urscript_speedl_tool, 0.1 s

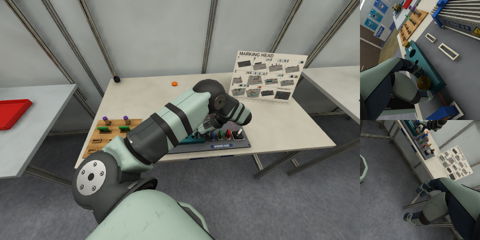R 541 471 -182, 0 100 0, -25 0 97, 51, tips 12 8 104, 20 71 105, 5 71 105, -8 34 56. L 113 595 370, 0 100 0, 99 0 15, 41, tips 13 -13 104, 20 -67 105, 5 -66 105, -8 -34 55. Base. Head 40 52. Camera 653, 0 78 62, 100 0 0

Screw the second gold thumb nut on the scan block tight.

speedl(in_tool([0.000, 0.000, 0.000, 0.00, 0.00, 0.00]), a=5) # right
rq_move(93) # right
set_thumb([0.000, 0.000, 0.000]) # right
set_index([0.000, 0.000, 0.000]) # right
set_middle([0.000, 0.000, 0.000]) # right
set_ring([0.000, 0.000, 0.000]) # right
speedl(in_tool([0.000, 0.000, 0.000, 0.03, 0.02, -2.16]), a=5) # left
rq_move(123) # left
set_thumb([0.000, 0.000, 0.000]) # left
set_index([0.000, 0.000, 0.000]) # left
set_middle([0.000, 0.000, 0.000]) # left
set_ring([0.000, 0.000, 0.000]) # left
set_base([0.000, 0.000, 0.00])
set_head([0.00, 0.00])
